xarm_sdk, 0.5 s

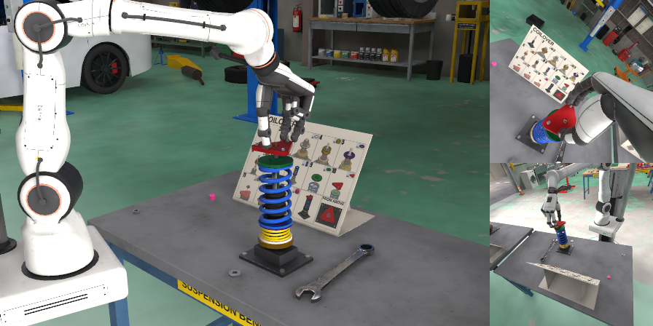R 579 -127 1042, -1 0 -100, 94 33 -1, 66, tips 19 16 177, 35 99 178, 8 109 177, -14 60 80, -31 59 72. Camera -114 -1214 1391, 46 83 -31, 87 -49 -2
arm.set_servo_cartesian([578.9, -126.7, 1042.4, -179.6, -0.1, 109.1])
arm.set_gripper_position(412)
arm.move_thumb(19.3, 16.4, 176.7)
arm.move_index(34.7, 99.1, 178.3)
arm.move_middle(8.3, 108.5, 177.5)
arm.move_ring(-14.1, 60.2, 79.7)
arm.move_little(-31.1, 59.3, 72.4)

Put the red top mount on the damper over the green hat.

arm.set_servo_cartesian([579.1, -126.7, 1022.1, -179.6, -0.1, 109.1])
arm.set_gripper_position(320)
arm.move_thumb(23.1, 42.1, 173.6)
arm.move_index(32.2, 85.3, 174.9)
arm.move_middle(8.6, 99.7, 175.5)
arm.move_ring(-14.5, 60.1, 79.8)
arm.move_little(-30.5, 59.3, 72.5)
